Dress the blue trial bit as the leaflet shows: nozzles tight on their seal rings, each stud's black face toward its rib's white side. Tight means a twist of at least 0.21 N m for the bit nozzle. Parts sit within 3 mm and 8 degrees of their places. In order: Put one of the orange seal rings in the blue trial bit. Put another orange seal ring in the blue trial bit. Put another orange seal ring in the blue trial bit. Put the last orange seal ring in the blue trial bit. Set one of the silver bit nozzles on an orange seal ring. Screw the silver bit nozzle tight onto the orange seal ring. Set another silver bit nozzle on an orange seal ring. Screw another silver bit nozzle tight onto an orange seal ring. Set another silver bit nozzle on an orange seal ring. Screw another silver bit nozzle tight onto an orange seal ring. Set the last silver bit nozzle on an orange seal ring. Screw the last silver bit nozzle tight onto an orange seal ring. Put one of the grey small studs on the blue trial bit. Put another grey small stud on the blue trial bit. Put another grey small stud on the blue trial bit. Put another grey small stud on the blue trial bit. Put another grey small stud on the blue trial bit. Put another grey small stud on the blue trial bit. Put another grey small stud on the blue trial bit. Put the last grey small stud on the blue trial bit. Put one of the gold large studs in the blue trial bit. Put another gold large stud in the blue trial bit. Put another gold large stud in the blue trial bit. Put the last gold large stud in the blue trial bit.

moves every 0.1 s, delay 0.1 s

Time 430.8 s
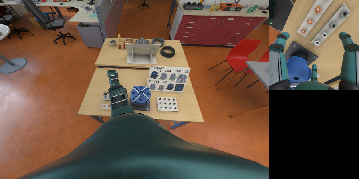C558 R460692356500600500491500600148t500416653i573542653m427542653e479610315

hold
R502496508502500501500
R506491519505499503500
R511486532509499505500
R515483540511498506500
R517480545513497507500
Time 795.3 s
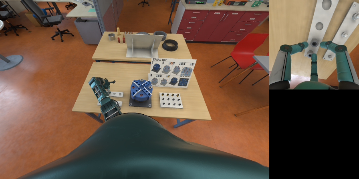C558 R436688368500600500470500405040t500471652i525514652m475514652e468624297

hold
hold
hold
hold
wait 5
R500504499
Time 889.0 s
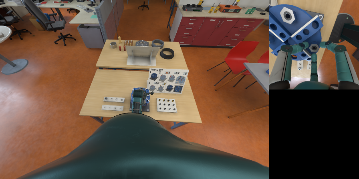C558 R516690341500600500463500407038t500473652i524514653m476514652e503646261

R500503500500496500500
R500502500500498500500
R500501500500499500500
hold
hold
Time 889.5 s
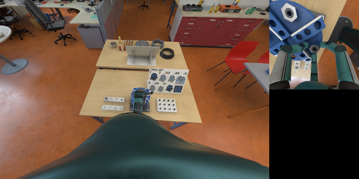C558 R516691341500600500467500405038t500473652i524514653m476514652e503646260

Rt500505500i495497500m504498500
hold
Rt500505500i495497500
Rt500505500i495497500m504498500
Rt500505500i499500499
Rt500499500i500500499m504498500
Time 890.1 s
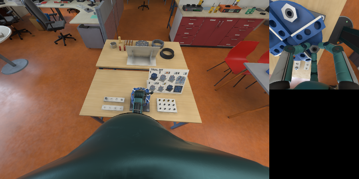C558 R516691342500600500467500406027t500479653i519511653m481511652e503646260

R500500500500502500500t500499499m504498500
R500500500500505500500m501499500
R500500500500510500500t500508498i493496497m506497497
R500500500500515500500t500512497i488493495m510494495
R500500500500517500500t500510497i490494496m509495495
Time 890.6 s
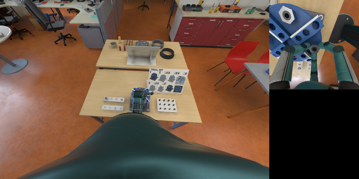C558 R516691342500600500455500411024t500480653i519511652m484509652e503646261

R500500500500518500500t500510496i489494495m511494495
R500500500500519500500t500511495i487493494m512493493
R499500499500519500500
R500500499500518500500
R500499499499518500500t500512494i486493493m513493493
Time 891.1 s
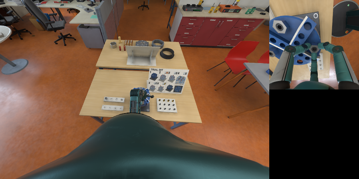C558 R516691341500600501429500430023t500480653i518510652m484509652e502645264

R500499499499519500500t500514494i484492492m515492492
R500500499500519500500t500512494i486493493m513493493
R500500499500518500500t500511495i487493494m512493494
R500500499500518500500i487493494
R500500499499519500500t500512494i486493493m513493493
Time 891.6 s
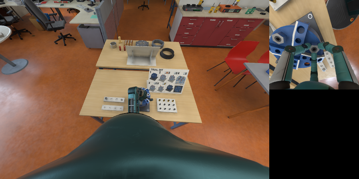C558 R516691342500600501410500457023t500480652i518510652m484509652e501644268

R500500499499519500500t500514494i485492492m515492492
R499500499500519500500t500512494i487493493m513493493
R499500499500518500500t500511495i487494494m512493494
R499500499500518500500t500512495i487494494
R499500499499518500500t500514494i485493493m515492492
